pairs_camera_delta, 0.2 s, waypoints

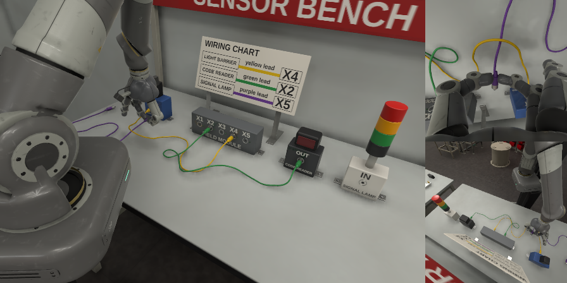R -233 -76 973, -2 76 65, -74 -45 50, 6, tips 0 -17 157, 30 103 173, 0 12 160, -30 104 172. Base. Camera 568, 3 -83 -56

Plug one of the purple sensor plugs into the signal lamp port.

position x=+46 y=+0 z=-42 rotation rx=+0.8 ry=-1.4 rz=+0.9 grip=-6 thumb thumb_x=+0 thumb_y=+13 thumb_z=-7 index index_x=+0 index_y=-4 index_z=+1 middle middle_x=+0 middle_y=-23 middle_z=-14 ring ring_x=+0 ring_y=-5 ring_z=+3 | base forward=+0 left=+0 turn_left=+0.0
